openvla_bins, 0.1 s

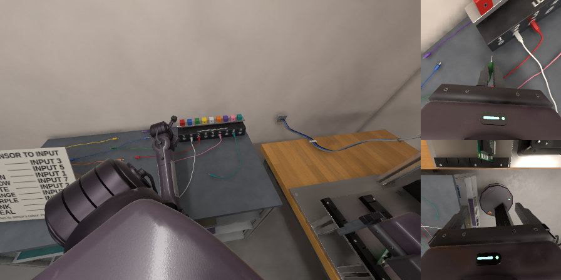R 300 233 255, 0 70 71, 24 69 -68, 110. L -209 7 792, 1 22 97, 87 49 -12, 11. Base. Head 42 45. Camera 1463, 0 -70 -71

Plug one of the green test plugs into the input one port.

128 128 128 128 128 128 255 133 130 128 125 123 117 0 128 128 128 128 128
